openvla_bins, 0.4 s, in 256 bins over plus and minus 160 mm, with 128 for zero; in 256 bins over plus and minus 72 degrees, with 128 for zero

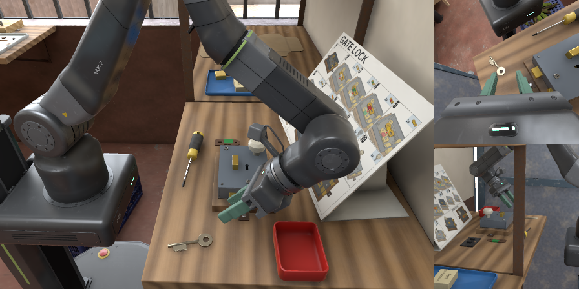R 26 121 601, -65 52 55, 37 -41 83, 42. Camera 537, -1 -80 -60

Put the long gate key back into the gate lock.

115 159 128 146 121 128 97
